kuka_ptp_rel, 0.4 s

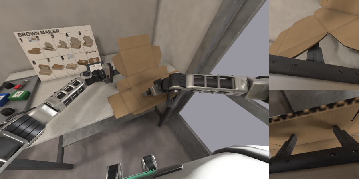R joints 61 62 -83 125 -140 60 -125, 445 -193 868, 54 17 -82, -30 95 0, 100. L joints 50 19 -55 66 121 -35 14, 594 -40 935, 36 -92 -17, -6 16 -99, 0. Torso joints 406. Base. Head -12 48. Camera 116 -16 1277, 66 -14 -74, -21 -98 0

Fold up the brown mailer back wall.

R: PTP_REL {A1 1.24, A2 0.06, A3 -1.46, A4 -0.02, A5 0.01, A6 -0.45, A7 0.55}
L: PTP_REL {A1 1.15, A2 0.39, A3 1.62, A4 1.65, A5 1.39, A6 -3.88, A7 0.13}
